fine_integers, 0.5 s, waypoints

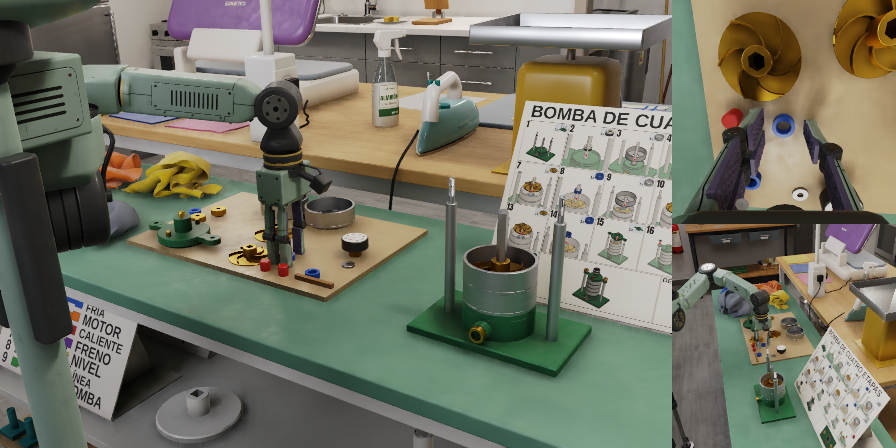R 639 3 28, 0 0 -100, 100 6 0, 42. Base. Camera -210 -719 495, 75 55 -36, 58 -81 -4
63918,301,2839,21492,22896,-41,4213,0,0,0

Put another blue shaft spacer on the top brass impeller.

63877,297,2883,21481,22899,-39,1810,1,1,-1
